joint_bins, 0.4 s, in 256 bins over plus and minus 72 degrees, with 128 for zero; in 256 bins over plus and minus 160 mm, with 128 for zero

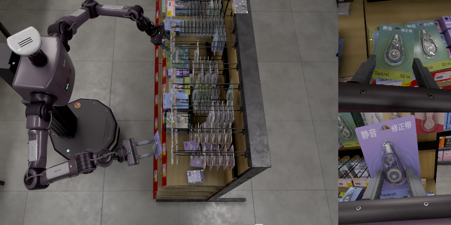R joints 19 78 9 109 -40 0 94, 613 -357 1217, 92 35 -18, 33 -94 -11, 40. L joints 28 62 -19 95 -54 -24 80, 629 377 924, 70 -11 -70, -15 -99 0, 64. Torso joints 680. Base. Camera 689 -689 2490, -1 37 -93, 100 8 2

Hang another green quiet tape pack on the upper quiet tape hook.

128 128 128 128 128 128 128 77 145 120 122 116 110 123 130 149 128 128 128 128
